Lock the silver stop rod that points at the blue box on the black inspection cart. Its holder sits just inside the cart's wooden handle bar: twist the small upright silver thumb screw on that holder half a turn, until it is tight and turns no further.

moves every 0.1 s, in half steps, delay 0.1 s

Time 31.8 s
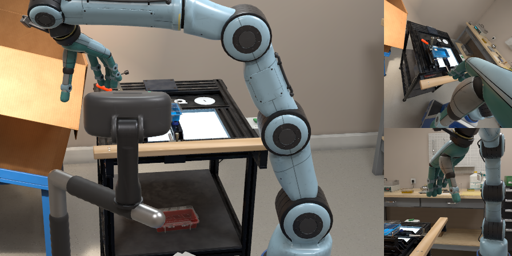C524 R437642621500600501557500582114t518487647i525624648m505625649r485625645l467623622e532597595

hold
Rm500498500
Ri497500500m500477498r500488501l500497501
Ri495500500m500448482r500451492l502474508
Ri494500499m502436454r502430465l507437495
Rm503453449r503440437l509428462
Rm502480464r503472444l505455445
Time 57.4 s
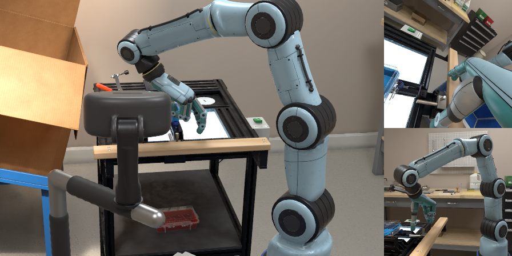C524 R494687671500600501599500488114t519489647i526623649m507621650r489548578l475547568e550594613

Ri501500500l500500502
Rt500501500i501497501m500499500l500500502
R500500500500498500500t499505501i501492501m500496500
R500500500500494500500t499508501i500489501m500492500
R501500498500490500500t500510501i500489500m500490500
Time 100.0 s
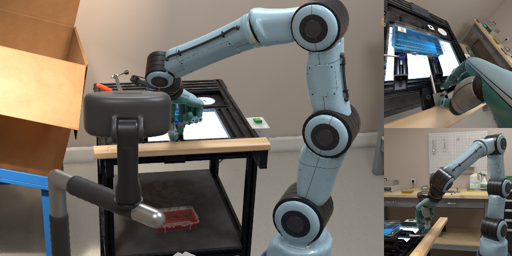C524 R494692668500600501550499587012t519535649i525577650m507552588r488548579l475547571e573591597

Rt499499499
R500504500
hold
Rt498499499
Rt498499500
Rt498497501i500492500
Rt499496501i500485495
Rt501505501i501485495
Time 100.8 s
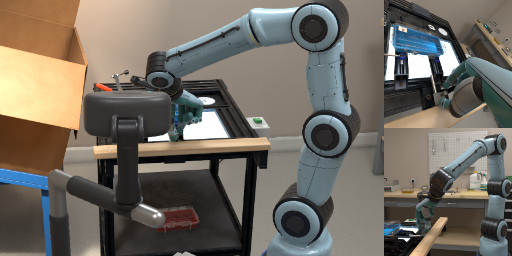C524 R494692668500600501549499587011t518534647i525576650m507552588r488548579l475547571e573591597

Rt503521496i500485494
Rt504527492i499486494
Ri498486494
Ri498486493
hold
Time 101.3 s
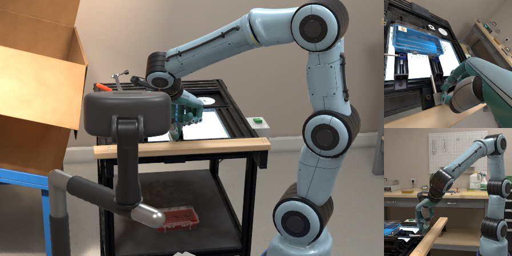C524 R494692668500600501549499587000t520544646i526566647m507552588r488548579l475547571e573591597

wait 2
Rt499495500i501507500
Rt498492500i500507500
Rt497490500i499507500
Rt498494500i499507500
Rt500500501i500502501
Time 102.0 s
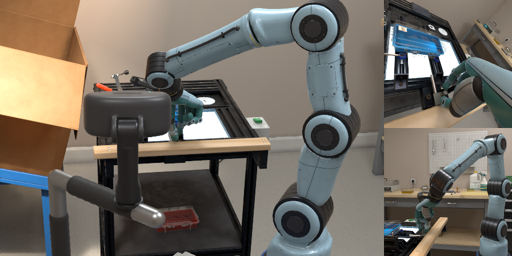C524 R494692668500600501549499587008t517537646i525573646m507552588r488548579l475547571e573591597

Rt501504502i500499502
Rt502506502i500497501
Rt503507501
Rt502505500i500499500
Rt500499500i500499501
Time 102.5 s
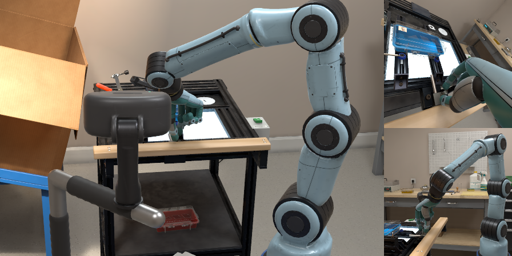C524 R494692668500600501549499587002t519542648i525573648m507552588r488548579l475547571e573591597

Rt498495499
Rt497491499
Rt499496500
hold
R500500500500502500500
R501500498500512500500t499499502
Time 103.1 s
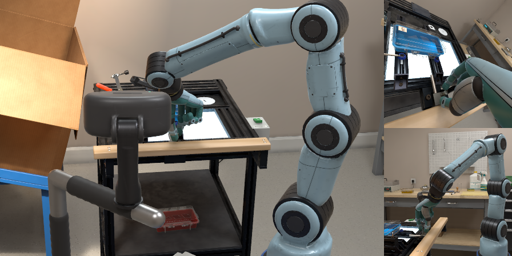C524 R494692668500600501549499587006t518538647i525572649m507552588r488548579l475547571e573591597

R501502498500526500500
R501504498500534500500
R501506498500538500500
R503504499500528500500t499496500
Rt498495499
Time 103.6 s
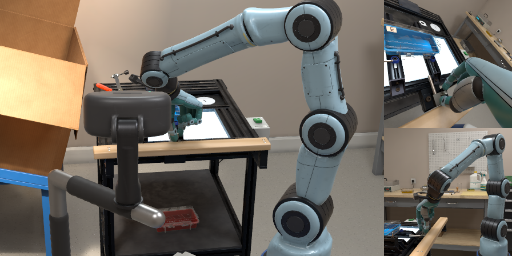C524 R494693668500600501562499578005t518539649i525572649m507552588r488548579l475547571e569591599

Rt498494498
R501500498t498494498
hold
Rt498496501
Rt499491502i500493500
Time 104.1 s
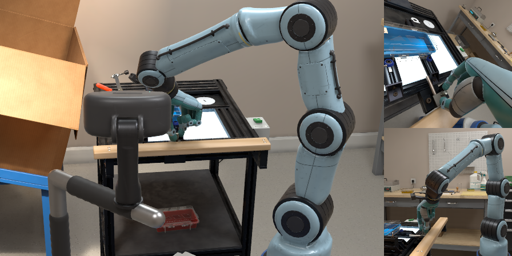C524 R495693668500600501568499574008t518536646i525572649m507552588r488548579l475547571e567591600

Rt499493502i499485494
Rt499508502
Rt499519498i499486494
Rt498519497i499486494
Rt500512497i500486494
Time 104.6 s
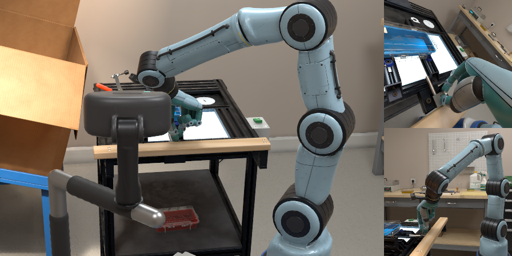C524 R495693668500600501568499574000t517544648i525565647m507552588r488548579l475547571e567591600

Rt503509497
Rt505508498i499486493
Rt507507498
Rt508507498
Rt509507498
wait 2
R496500500500506500500
R496500500500512500500
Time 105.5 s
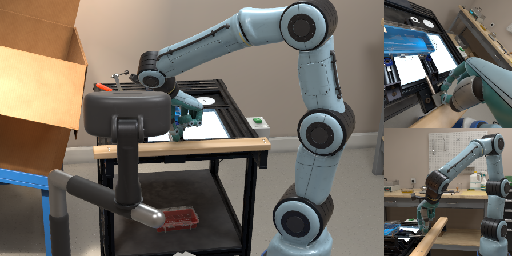C524 R495693668500600501568499574000t518545648i528564646m507552588r488548579l475547571e567591600

R494500500500518500500
R494500500499520502500
R494500500500520500500
R494498500502520501500
R494498500500520500500
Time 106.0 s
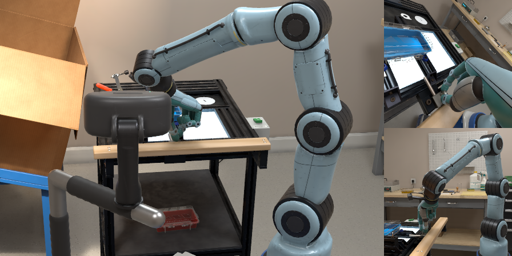C524 R495693668500600500576499565000t517544648i528564646m507552588r488548579l475547571e564591601

R496498500499520502500
R496498500499520502500
R496498500500518500500
R496498500500514500500
hold
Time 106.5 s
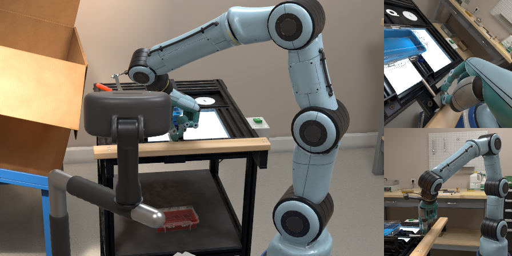C524 R495693668500600500584500554000t518544648i528564646m507552588r488548579l475547571e561592603

hold
hold
R495498502502512501500
R495498502502524501500
R497498503502532501500
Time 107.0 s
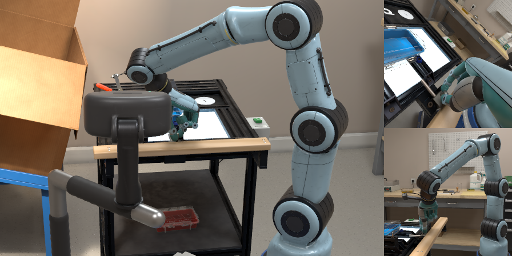C524 R495693668501600501587499550000t518544648i528564646m507552588r488548579l475547571e560592604

R497498503500534500500
R499498502500526500500
hold
hold
hold
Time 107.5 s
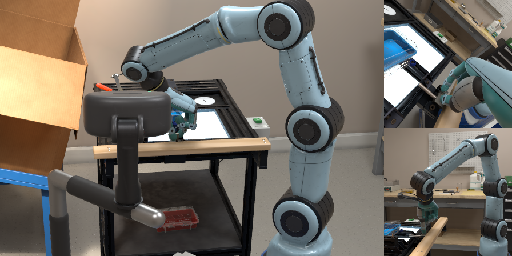C524 R495693668501600501594499534000t518543648i527563646m507552588r488548579l475547571e555593606

hold
Rt502507498i498490496
Rt501503500i500497499
Rt500499500i500501500
R497498501500496500500
R497498501500490500500i500501500
R497498501500482500500
R499498502500476500500t501498500i498504501
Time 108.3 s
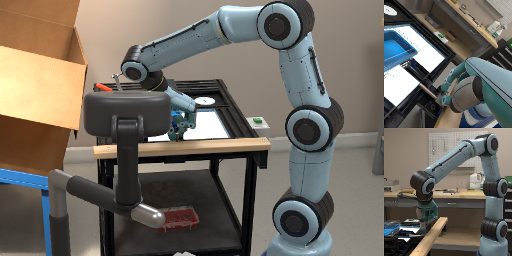C524 R494693669501600501593499536000t518541648i528565646m507552588r488548579l475547571e555593606

R499500502500472500500t500502500i494508502
R497498501500470500500t501503499i491509502m500500499r500500498l500500499
R497498501500470500500t501507498i494501500m500500496r500500496l500500497
R497498501502470501500t500496500i496501501m500500501r500499500l500499500
R499500502500470500500m500500502r500500502l500500501
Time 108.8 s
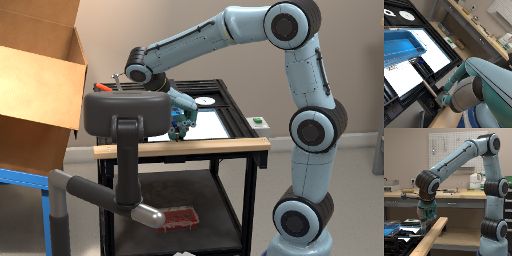C524 R494693669501600500585499553001t518543648i520572648m507552586r488548576l475547569e559592604

R500498500501468503500t499494501l500500502
R500498500499468502500t500498500
R501498498500468500500
R500500500500470500500t500501500
R500500500502470501500
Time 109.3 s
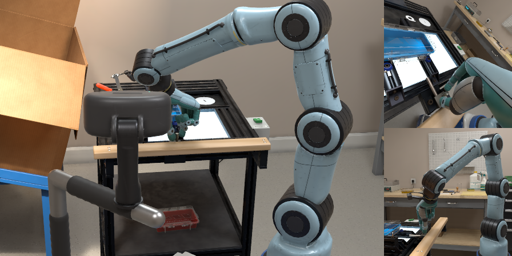C524 R494692669500600500571500570007t518538648i519574649m507552589r488548579l474547571e564591601

R500500500502474501500
R500498500502480501500
R500498500500488500500
hold
hold
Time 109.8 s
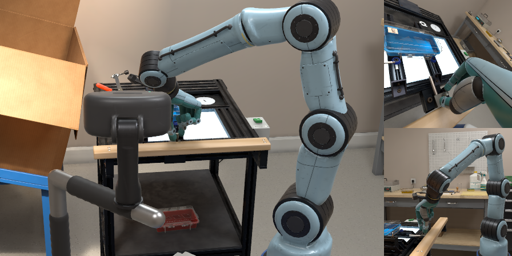C524 R494692669500600501560499580007t518538648i519574649m507552589r488548579l474547571e569591599

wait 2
Rt500504500i500496500
R501500498t500506500i500495500
Ri500495500
Rt500505500i501494500
Rt500500499i501494500
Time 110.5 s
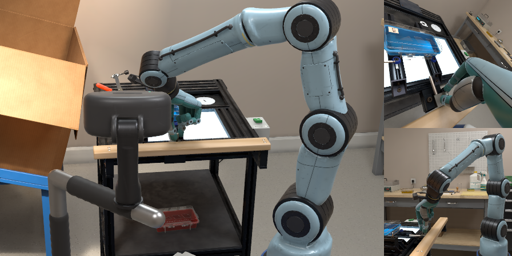C524 R494692669500600501560499580000t518542648i519569650m507552589r488548579l474547571e569591599

Rt500507498i501493498m500500499r500500499
Rt502521492i504481491m500500497r500500497l501500498
Rt504534485i506469484m500500496r500500496l501500497
Rt504537483i506466482m500500496
Rm500500496r500500496l501501497
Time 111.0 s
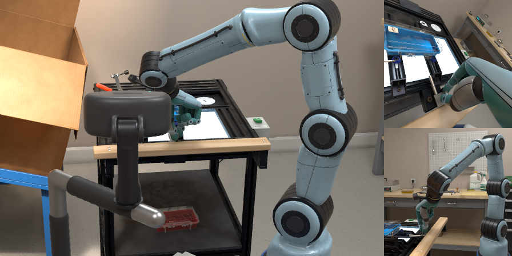C524 R494693669500600501560499580000t518545648i521566649m507552586r488548576l475547569e569591599

Rt505535483m500500496l501501497
Rm500500496r500500497
Rm500500496r500501497l500500497
hold
Rm500500497r500501497l500500497
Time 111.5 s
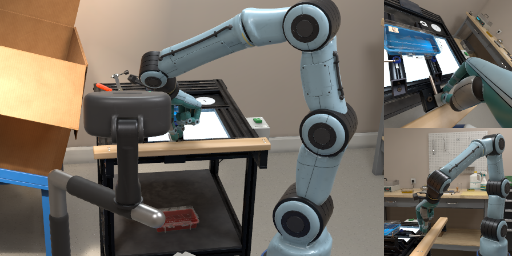C524 R494693669500600501560499580000t518546648i520566649m508552580r488548572l475548565e569591599

Rm500500497r500501497l500501497
hold
Rm500501498r499501498
Rm500501498r499501498l500501499
hold
Rt506535483r500502499
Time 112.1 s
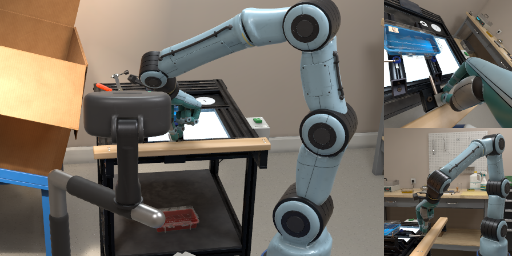C524 R494693669500600501560499580000t518545648i520566649m508553575r488550567l474549560e569591599

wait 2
R500498500500506500500
R502498501500512500500
R500498500500516500500
R500498500500518500500
R500498500500518500500
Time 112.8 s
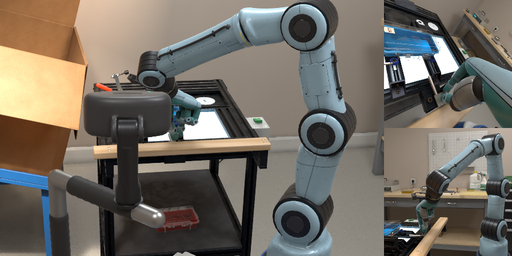C524 R494693669500600501564499577000t518545648i520566649m508553575r488551566l474550560e568591599

R499498502500518500500
R500498500500518500500
R500498500500520500500
R502498501500520500500
R500498500500520500500
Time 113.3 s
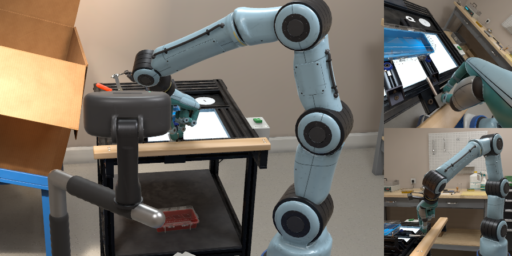C524 R494693669500600501574499568000t517546647i520566649m508553575r488551566l474550560e564591601

R500498500500518500500
R500498500500518500500t508535483
R500498500500518500500
R500498500500520500500
R500498500498520499500
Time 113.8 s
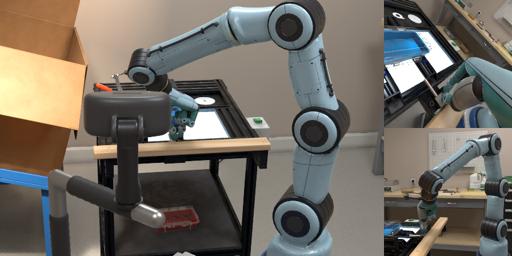C524 R494693669500600501582499558000t516546647i520566649m508553575r488551566l474550560e561592603

R500498500497518501500t510535483i506467482
R500498500500514500500
R500498500500508500500
hold
Rt512535483i506467483
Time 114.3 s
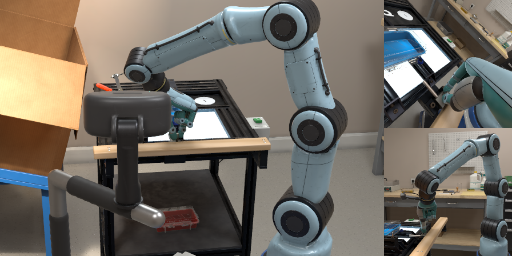C524 R493693669500600501587499550000t515546647i520566649m508553575r488551566l474550560e558592604

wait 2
R502498501500512500500
R502498501500522500500t513535483
R500498500500530500500
R501498498500534500500
R501498498500536500500
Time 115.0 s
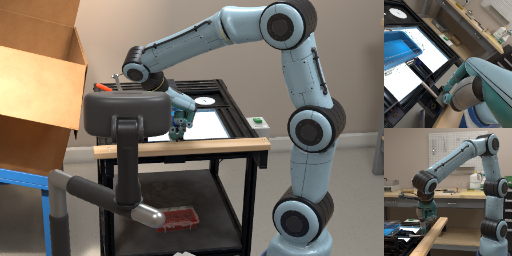C524 R493693669500600501591499542000t515546647i520566649m508553575r488551566l474550560e556593606

R500498500500534500500t515535483
R500498500498526499500
hold
hold
hold
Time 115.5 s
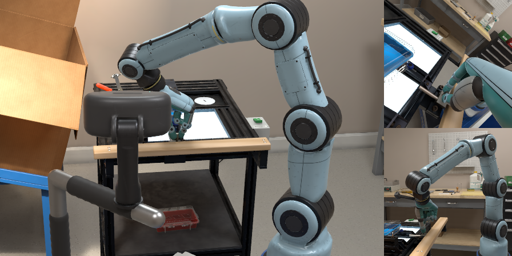C524 R494693669501600501597499523000t515546647i520566649m508553575r488551566l474550560e552594609

hold
R500498500500516500500t517536482i506468483
R500498500500532500500
R499498502500544500500
R499496502500550500500
